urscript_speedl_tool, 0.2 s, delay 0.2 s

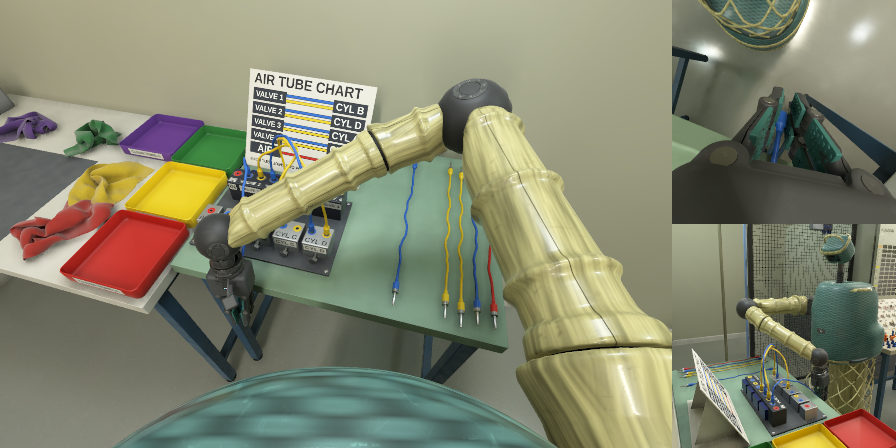R -217 673 316, -1 99 -17, -100 0 5, 13. Camera 1453, 0 76 65, 100 0 0

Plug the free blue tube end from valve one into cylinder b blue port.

speedl(in_tool([0.023, -0.001, -0.094, 0.00, 0.00, 0.00]), a=5)
rq_move(255)
